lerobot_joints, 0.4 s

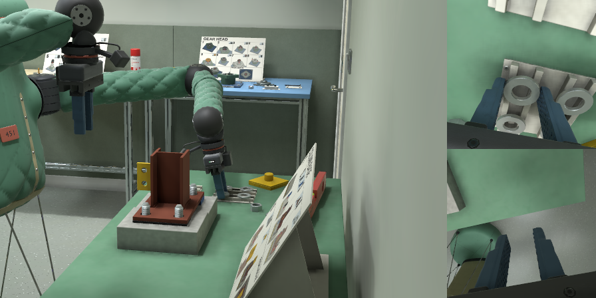R joints 125 71 -99 103 -73 111 25, 659 -519 336, 0 0 -100, 14 -99 0, 28. L joints 95 41 -97 113 -100 83 -99, 746 110 22, 21 3 -98, -14 99 0, 39. Torso joints 552. Camera 1267 -1611 602, -28 93 -24, 96 29 2
{"right_j1.pos": 125.2, "right_j2.pos": 71.2, "right_j3.pos": -98.7, "right_j4.pos": 102.5, "right_j5.pos": -73.3, "right_j6.pos": 111.1, "right_j7.pos": 25.4, "right_grip.pos": 25, "left_j1.pos": 94.8, "left_j2.pos": 40.7, "left_j3.pos": -97.1, "left_j4.pos": 112.7, "left_j5.pos": -100.5, "left_j6.pos": 82.8, "left_j7.pos": -98.8, "left_grip.pos": 35, "t1.pos": 552.4}

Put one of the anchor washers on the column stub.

{"right_j1.pos": 125.2, "right_j2.pos": 71.2, "right_j3.pos": -98.7, "right_j4.pos": 102.5, "right_j5.pos": -73.3, "right_j6.pos": 111.1, "right_j7.pos": 25.4, "right_grip.pos": 25, "left_j1.pos": 95.6, "left_j2.pos": 40.7, "left_j3.pos": -96.4, "left_j4.pos": 112.7, "left_j5.pos": -99.5, "left_j6.pos": 83.6, "left_j7.pos": -99.1, "left_grip.pos": 26, "t1.pos": 552.5}
